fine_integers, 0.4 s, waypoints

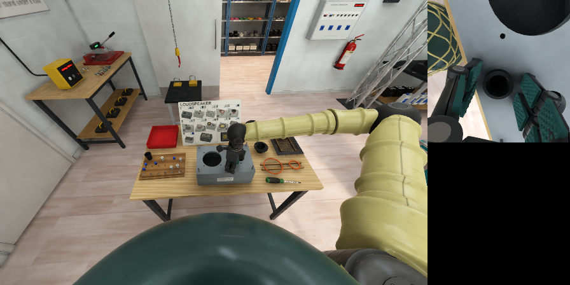R 529 -139 149, 0 0 -100, 86 -51 0, 54. Base. Head -5 48. Camera 129 -8 783, 67 -6 -74, -9 -100 0
52889,-13936,14908,27244,15600,-30,5441,0,0,0,-873,8385

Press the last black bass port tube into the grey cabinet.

53893,-11349,17390,27245,15601,-25,5439,-1,0,1,-862,8383
